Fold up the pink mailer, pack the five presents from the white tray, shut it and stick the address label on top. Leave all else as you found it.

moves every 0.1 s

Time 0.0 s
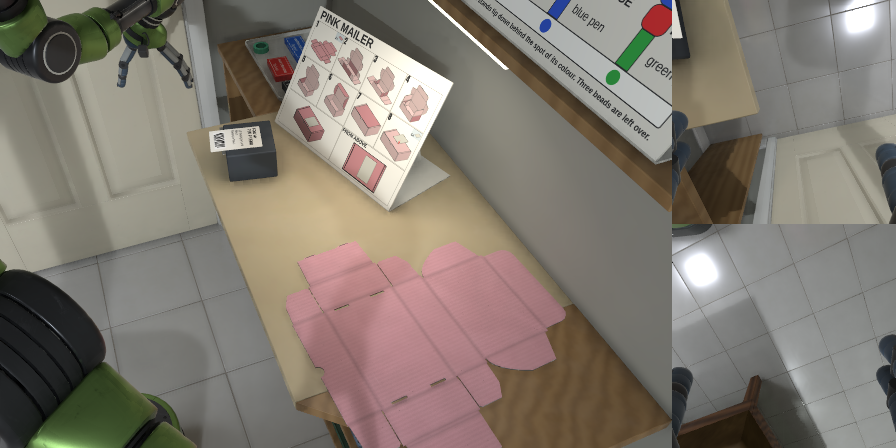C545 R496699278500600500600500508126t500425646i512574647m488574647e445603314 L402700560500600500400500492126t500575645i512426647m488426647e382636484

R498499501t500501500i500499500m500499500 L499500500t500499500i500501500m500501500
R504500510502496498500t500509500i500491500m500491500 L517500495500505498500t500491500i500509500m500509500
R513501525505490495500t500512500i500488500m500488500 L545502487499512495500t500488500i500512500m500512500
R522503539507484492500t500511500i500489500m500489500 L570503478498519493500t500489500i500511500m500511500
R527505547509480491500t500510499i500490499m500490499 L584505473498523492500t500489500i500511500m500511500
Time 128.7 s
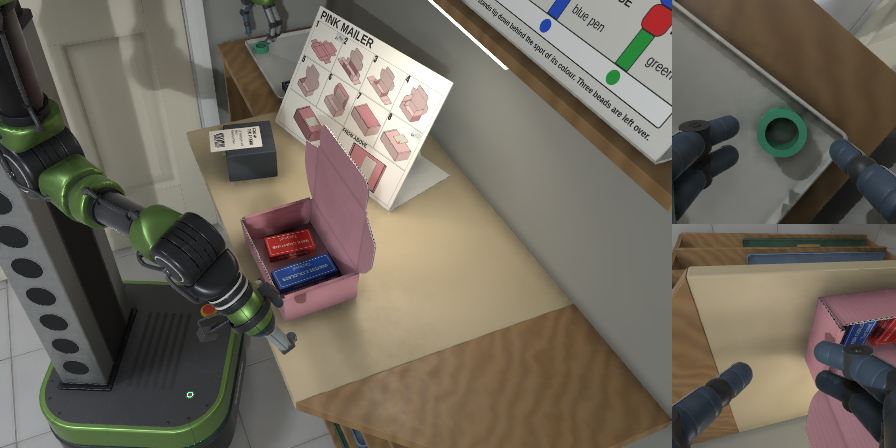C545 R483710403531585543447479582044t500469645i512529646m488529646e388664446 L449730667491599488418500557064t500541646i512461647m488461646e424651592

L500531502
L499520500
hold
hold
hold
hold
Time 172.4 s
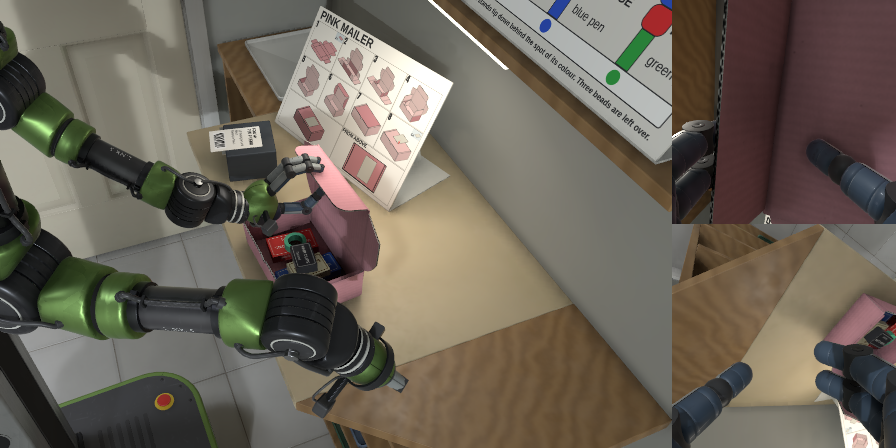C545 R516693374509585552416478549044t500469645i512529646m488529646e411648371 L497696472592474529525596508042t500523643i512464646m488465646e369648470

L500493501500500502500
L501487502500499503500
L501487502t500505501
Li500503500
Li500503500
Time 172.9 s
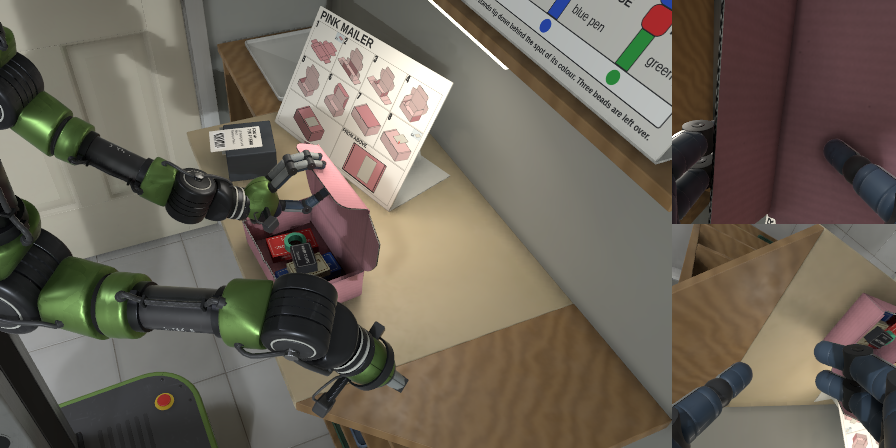C545 R516693374509585552416478549044t500469645i512529646m488529646e411648371 L497694472592476530523597508057t500537645i512463647m488463646e369648470

Li500503500m500502500
L497503500500500499500
L495511499500501497500i500503500
L493516498500502496500m500502501
L494514498
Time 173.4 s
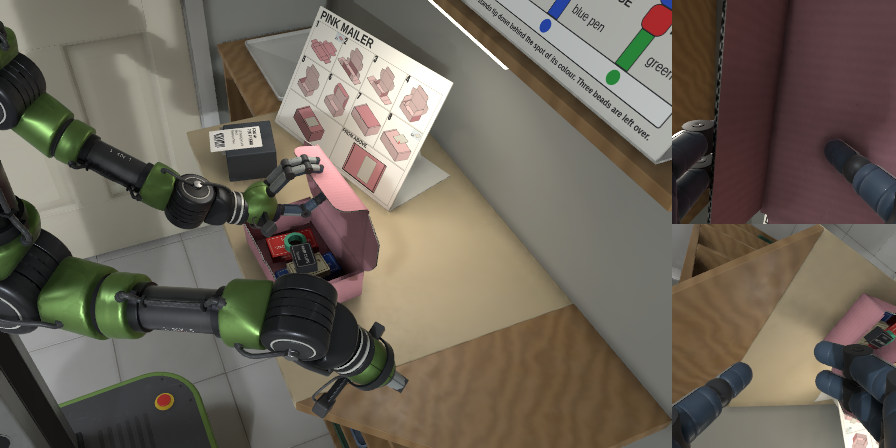C545 R516693374509585552416478549044t500469645i512529646m488529646e411648371 L496697472592473529526596508058t500537645i512462647m488462647e370648470

hold
Li500506499m500504500
L499497501500500502500m500505499
L501483502499499505500i500507499m500506499
L504469503498499509500i500507499
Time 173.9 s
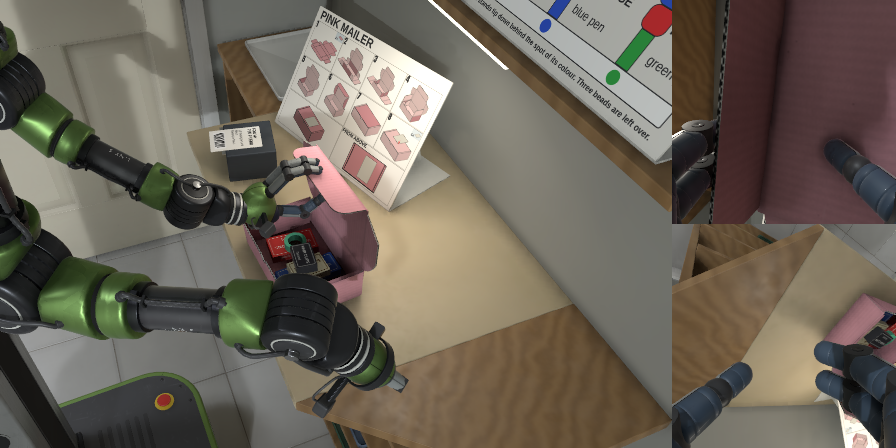C545 R516693374509585552416478549044t500469645i512529646m488529646e411648371 L496696472592475529524597508056t500537645i512463647m488464647e369648470

L505462503496499513500m500505499
L504462502495500517500
L496468496495502516500m500499500
L484478490496502512500i500498500m500497500
L471487484497502507500i500496500
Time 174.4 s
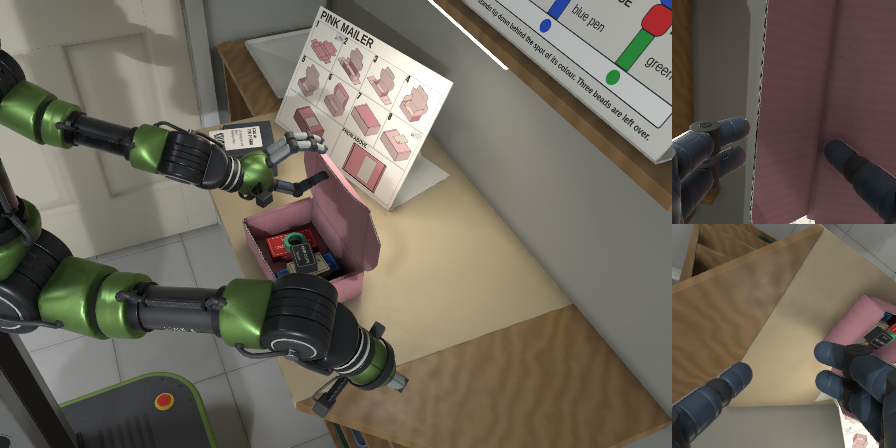C545 R516693374509585552416478549044t500469645i512529646m488529646e411648371 L495684471595495530505600502053t500537645i512468646m488466646e361647471

L462492482
L464495484
L475497490
hold
hold
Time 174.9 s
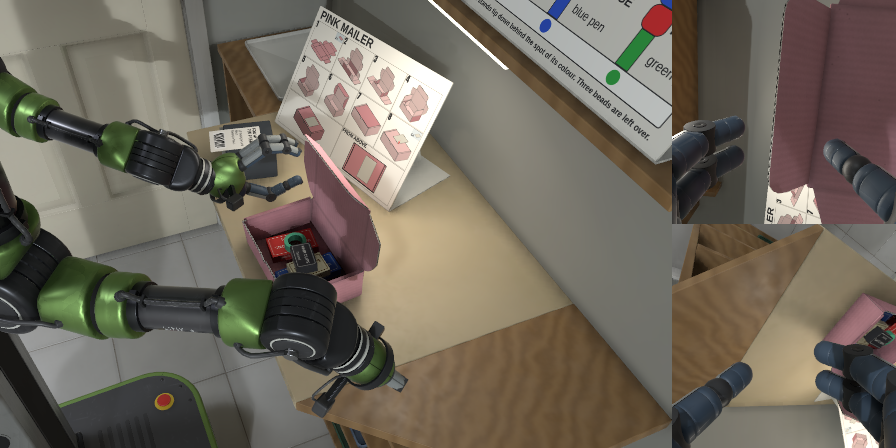C545 R516693374509585552416478549044t500469645i512529646m488529646e411648371 L485682466596497529503600501055t500537645i512465646m488465646e352645476

hold
hold
R504500521500493498500t500505500i500496500m500496500 L488503516514508509500t500492500i500508500m500508500
R508500543500486496500 L478506532527516517500t500498500i500501500m500501500
R511499560500481495500t500502500i500498500m500499500 L471508545536522524500t500498500i500501500m500502500
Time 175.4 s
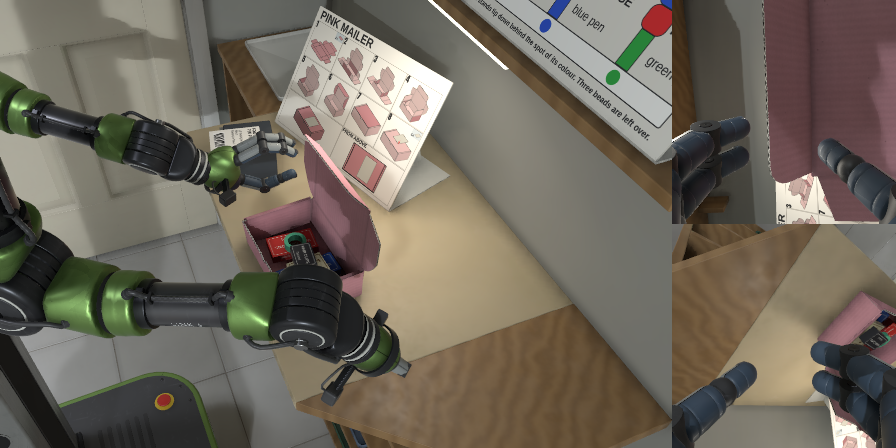C545 R517694382506585553412480542037t500473645i512526646m488527646e412648370 L482684472598503520493598517048t500533645i512468646m488468646e348644475

R511498566500479494500t500511497i500491498m500491498 L472507548538525526500t500495500i500504500m500505500
R511497566500480494500t500505499i500496499m500496499 L477506545537528525500t500495500i500504500m500505500
R511497564501480494500t500513496i500490497m500490497 L483506542536530524500t500495500
R510497563501481495500t500495502i500503501m500503501 L489506540535532522500t500496500i500504500m500504500
R511498562502482495500t500494502 L495507539534535521500t500499500i500500501m500501500
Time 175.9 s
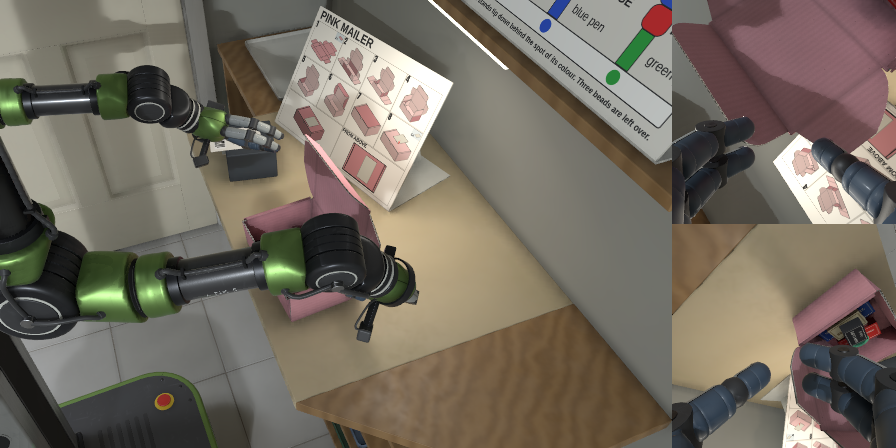C545 R521693407498585553402487516024t500480644i512521645m488521645e419648369 L474687488594534491480573566038t500528646i512472646m488473646e342642462

R510498562502483495500 L501507538534538519500t500494498i500504499m500504499
R510498560502484496500 L506507536534542518500t500498500i500501500m500501500
R509497556502486496500 L511507533535545516500t500494498i500505499m500504499
R506498540501490497500 L516506530535548514500t500501501i500502501m500500501
L521505527535550513500t500497500i500502500m500502500
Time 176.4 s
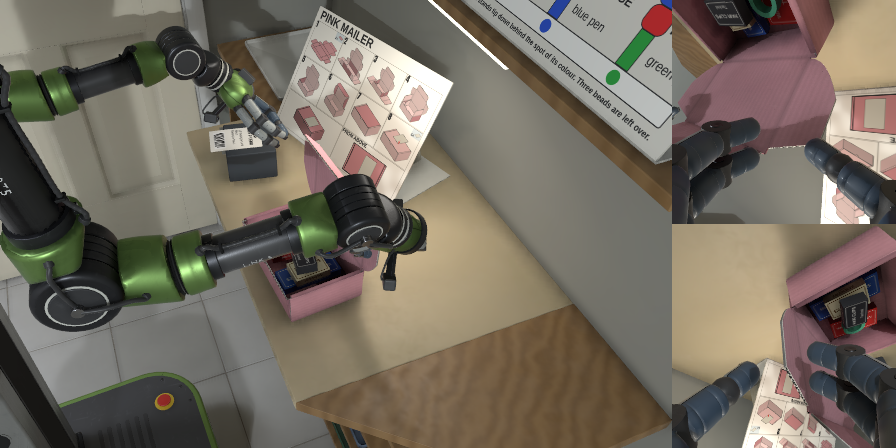C545 R524692429492584554400492497034t500474646i512525646m488525646e429647372 L478691501568564464517534593031t500524645i512475646m488475646e359647461

L524504525534551511500t500503501i500500501m500499501
R498500502 L525505521532549509500
R498507505501500500500 L521510511523536506500
R498515510 L516516501
R497521514 L512521492506508501500
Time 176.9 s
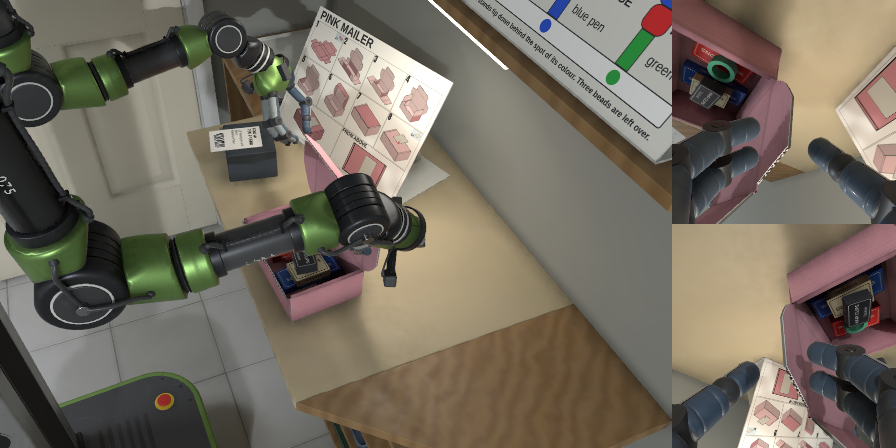C545 R524695432491584554400492496034t500474646i512525646m488525646e429647372 L486695506540583461560509579034t500526645i512475647m488475647e377648471

R497522515 L509523489
R497521515 L509522488
R497519513 L508521489
R498513509 L505515493
hold
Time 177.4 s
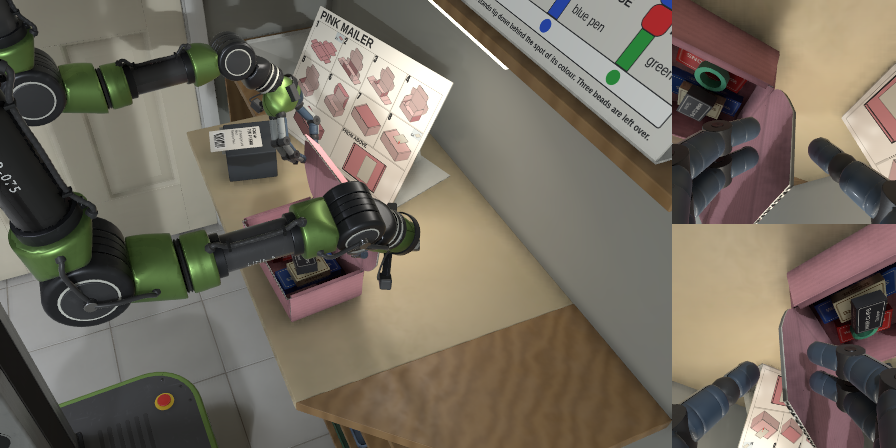C545 R523703437491584554400492496034t500474646i512525646m488525646e431647373 L489703503540583462561508579034t500526645i512475647m488475647e379648472

hold
R499500500 L499500499
hold
hold
Rt500504500i500496500m500496500 Lt500496500i500505500m500505500
Rt500505500 Li500506500
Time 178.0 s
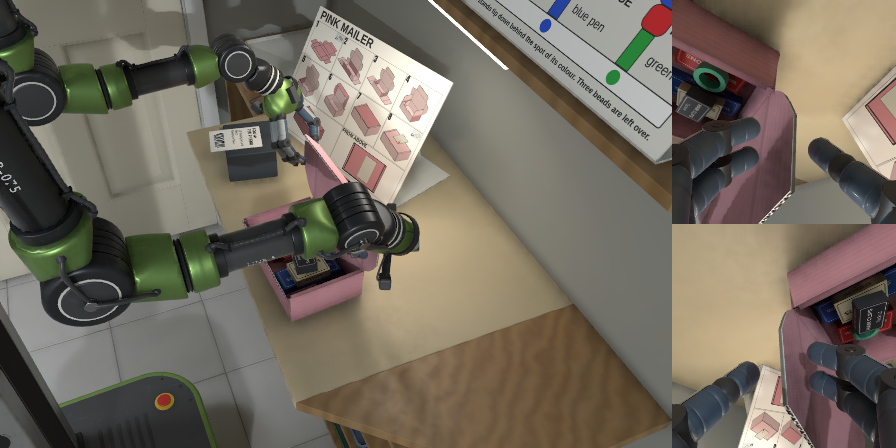C545 R523703437491584554400492496033t500474646i512524646m488525646e431647373 L489704503540583462561508579033t500525645i512476647m488475647e379648472

Rt500505500i500496500m500496500 Lt500496500i500506500m500505500
Rt500505500i500496500m500496500 Lt500496501i500506500m500506500
Rt500505500i500496500m500496500 Lt500496501i500506500m500505500
Rt500505500i500496500m500496500 Lt500495500i500506500m500506500
Rt500505500i500496500m500496500 Lt500494500i500506500m500506500
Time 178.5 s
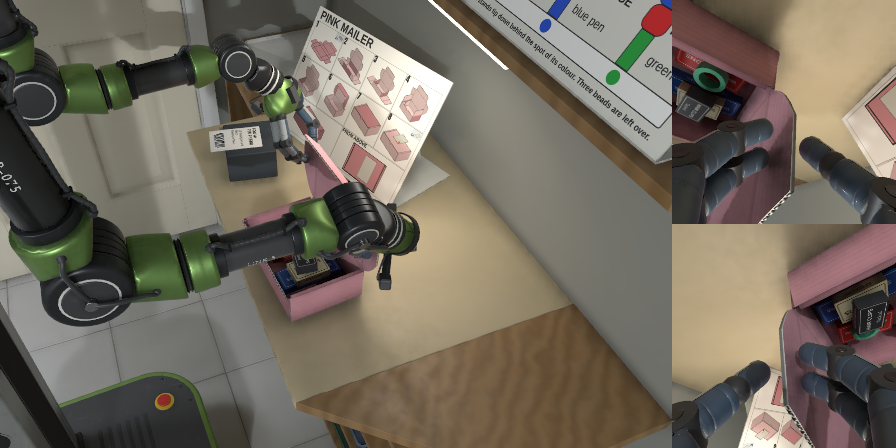C545 R523703437491584554400492496019t500482646i512518646m488518646e431647373 L489704503540583462561508579018t500519646i512485647m488484647e379648472

Rt500505500i500496500m500496500 Lt500494500i500506500m500506500
Rt500505500i500496500m500496500 Lt500494500i500506500m500506500
Rt500505500i500496500m500495500 Lt500494500i500506500m500506500
Rt500505500i500496500m500495500 Lt500499500i500506500m500503500
Rt500505500i500496500m500495500 Lt500493496i500505497m500506497
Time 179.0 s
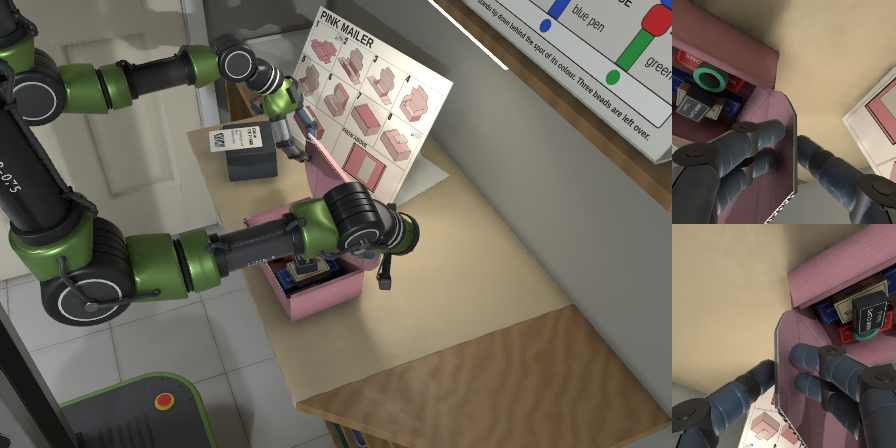C545 R523703437491584554400492496007t500490646i512513646m488514647e431647373 L489704503540583462561508579004t500512646i512493647m488489648e379648472

Rt500505500i500495500m500500499 Lt500486493i500509495m500511495
Rt500500499i500495500m500501500 Lt500481490i500512493m500515492
Rt500499499i500495500 Li500510495m500515493
Ri500495500 Lm500516493
R498499499500502500500t500509497i500496498m500494498 L498499499500498500500i500510495
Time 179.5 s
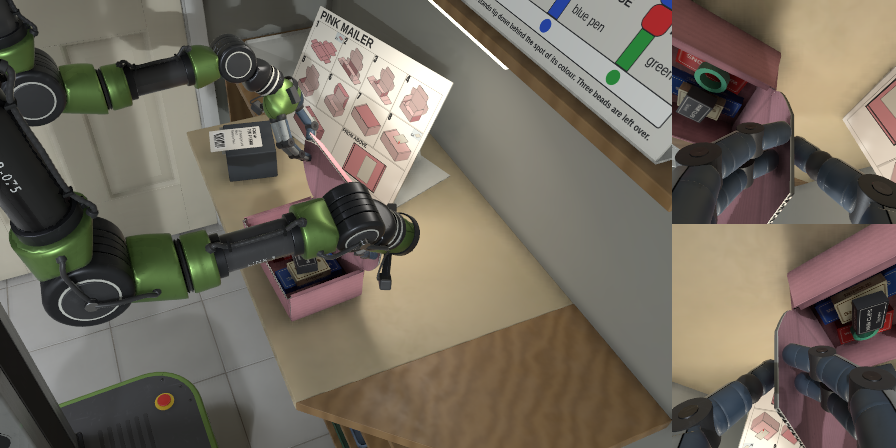C545 R523703437491584554400492496003t500490645i512507647m488514647e431647373 L489704502540583461561508579000t500509644i512496645m488491646e379648472

R491499498499513500500t500517493i500492496m500489496 L493498495500487501500
R483499496499526501500t500521489i500489493m500485493 L488498489500474501500
R476499497500537501500t500518491i500487493m500486494 L485498484499463501500
R474498499502542502500 L485498480498458500500
R475498503503543503500 L488497478496456500500
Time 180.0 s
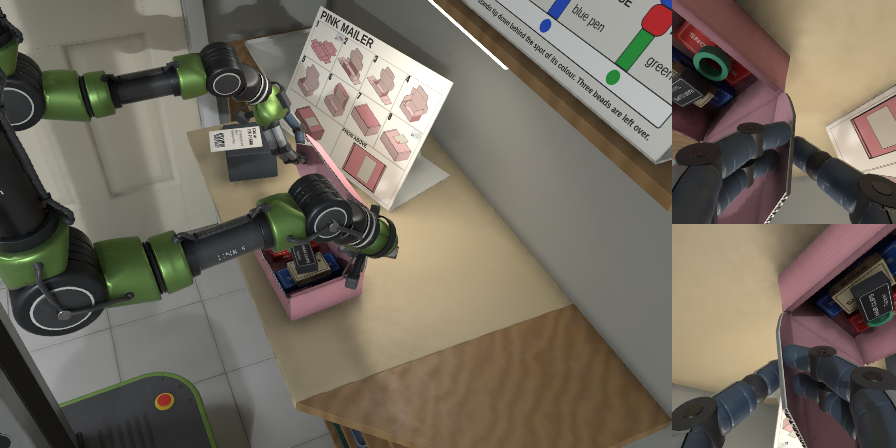C545 R518703436507584554405490528000t500495644i512507646m488512646e421648369 L485704499548584475532510594000t500509644i512497645m488491646e371648468

R478498507504544505500 L493497478494456500500
R481499510505544507500 L497497478491456500500
R483499513507543509500 L500498478489457500500
R484499516508542511500 L502499478486458501500
R484501516510540511500 L502500478485460500500
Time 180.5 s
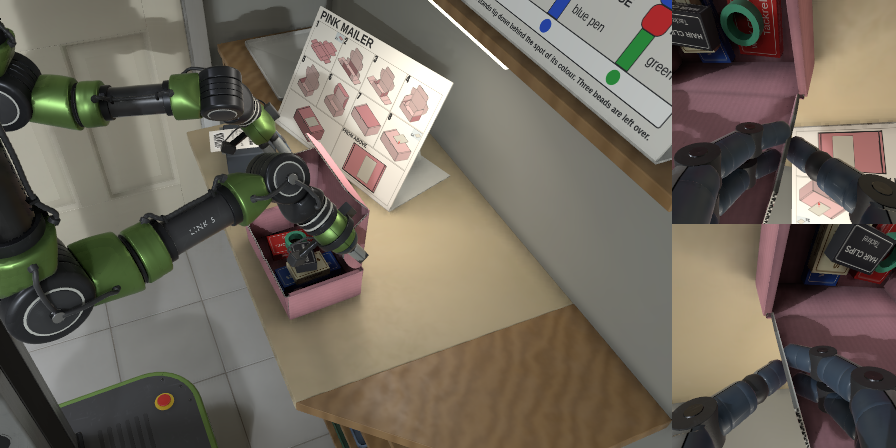C545 R511703439528582549433480571000t500495644i512507646m488511646e419648368 L484703491556582495481520596000t500509644i512496645m488492646e371648469

R481506511514532503500 L495505478490468491500t500486493i500512494
R477512503517522491500t500515492i500485493 L487511479497478481500
R471519494519512478500 L477518481506488471500
R469524490520505468500 L471523483512495465500
R470529488520501464500 L470528485516498462500
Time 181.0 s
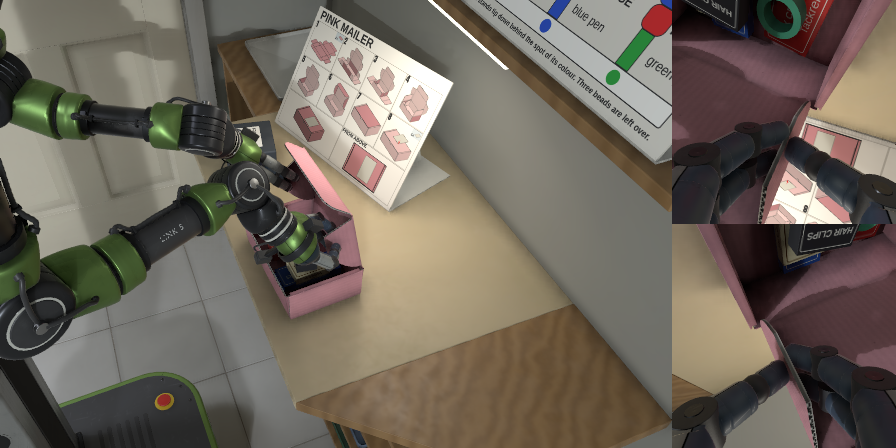C545 R504706441551569551460467585000t500496643i512508646m488512646e413647360 L481706484571569512454533582000t500508643i512495645m488492646e363647470

R472532489520499463500t500513494i500484492m500485494 L473531486517501462500
R476534491519498464500 L477533488517502463500t500487494i500513493m500514492
R480535493518498465500 L481534489517502464500
R484528496515497473500 L486526491513502471500
R489517499510497483500 L492515493507502481500
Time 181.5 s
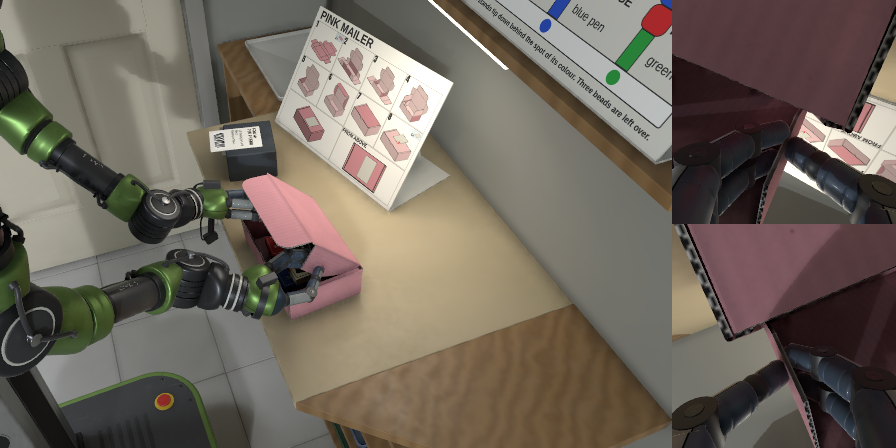C545 R496717436575522562444470577000t500496644i512508646m488513646e413647356 L472718480594522525469530590000t500508643i512495645m488492646e363647473

hold
hold
hold
Lt500488495i500514492m500514493
hold
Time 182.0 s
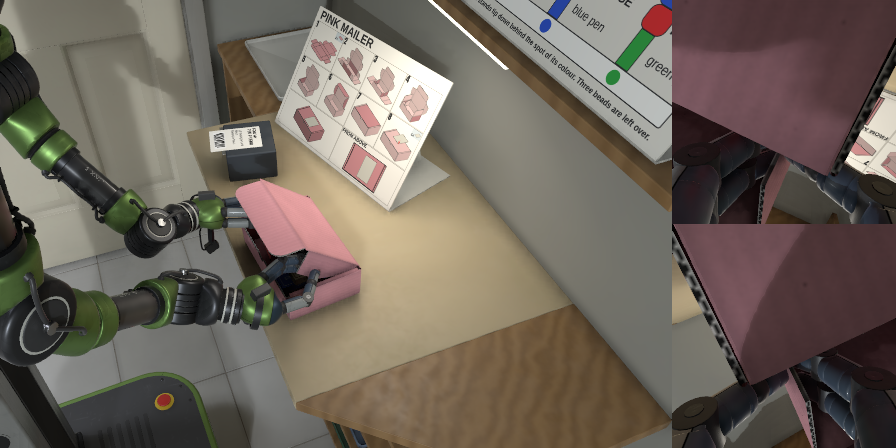C545 R494719436575510565440470574000t500495644i512508646m488512646e415647359 L471720479597510524474530592000t500508643i512495645m488492646e366648472

Li500514493
Lt500494498i500507497m500507497
Lt500500499i500499500m500499500
Lt500502500i500498500m500498500
Lt500503500i500497500m500497500
Lt500504500i500497499m500496499
Lt500510501i500489500m500491500
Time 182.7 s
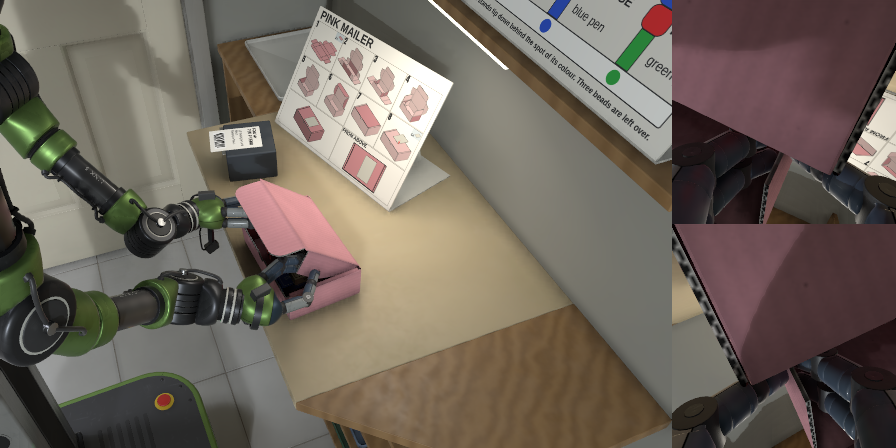C545 R494719436575510565440470574000t500495644i512508646m488512646e415647359 L471720479597510524474530592006t500513644i512491645m488489646e366648472

Lt500521501i500480501m500482501
Lt500530500i500475501m500478501
Lt500529500i500481501
Lt500511500
Rt500513494i500483491m500485492 Lt500498501
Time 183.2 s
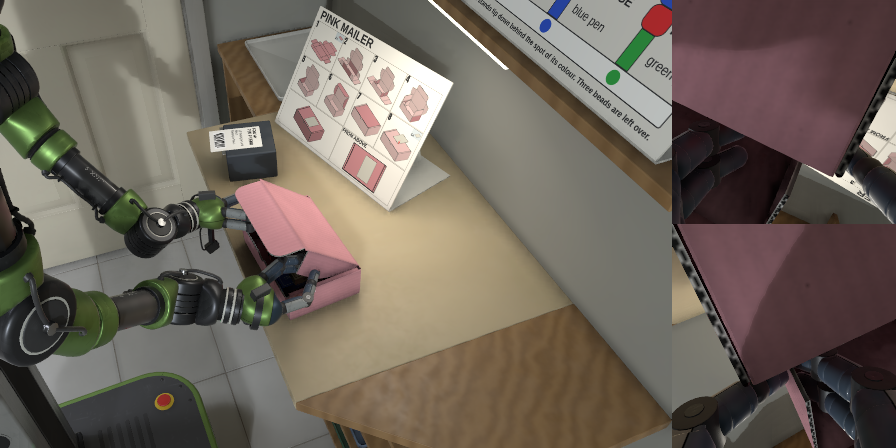C545 R494719436575510565440471574000t500495644i512508646m488512646e415647359 L471720479597510524474530592061t500544645i512466647m488466647e366648472

Lt500492501
Lm500499500
Lt500497500
L491499498
L479499495
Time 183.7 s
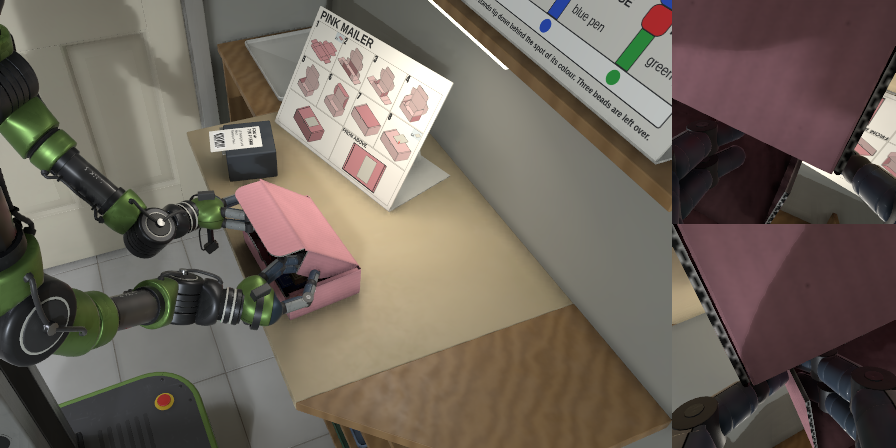C545 R494719436575510565440471574000t500495644i512508646m488512646e415647359 L470720479597510524474530592054t500537645i512466647m488465647e365648472

L467499492
L461499491
L458491482497504502500
L458477469491509506500
Rt500512495m500485493 L459463457484513511500
